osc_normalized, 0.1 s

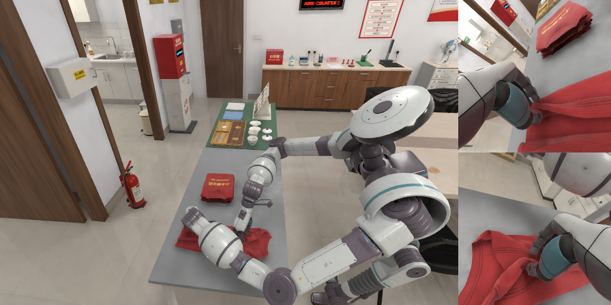R 598 43 61, -5 -7 -100, 54 84 -9, 20, tips 21 38 153, 30 78 155, 6 78 155. L 884 -4 47, 22 -7 -97, -32 94 -14, 20, tips 21 -38 153, 30 -78 154, 5 -78 154. Base. Camera 544 809 1075, 13 -82 -55, -99 -14 -2

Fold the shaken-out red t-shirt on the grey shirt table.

[-0.002, -0.012, 0.067, 0.000, 0.000, 0.000, 0.45, -0.001, -0.010, 0.000, 0.000, 0.012, 0.000, 0.000, 0.012, 0.000, -0.009, 0.009, 0.065, 0.000, 0.000, 0.000, 0.46, 0.000, 0.013, 0.000, 0.000, -0.014, 0.000, 0.000, -0.014, 0.000, 0.000, 0.000, 0.000]
